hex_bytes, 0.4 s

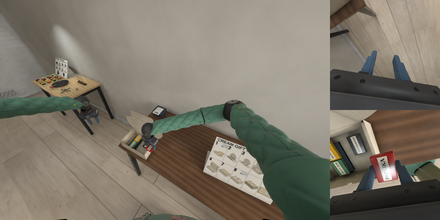R -104 769 439, 0 100 0, 85 0 -52, 49. L -568 675 597, 0 100 0, -94 0 -34, 39. Base. Head 0 41. Camera 906, 0 67 74, 100 0 0

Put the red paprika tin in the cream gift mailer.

76943396F7F97F876E9AA800800800800800800A4C800800800800800
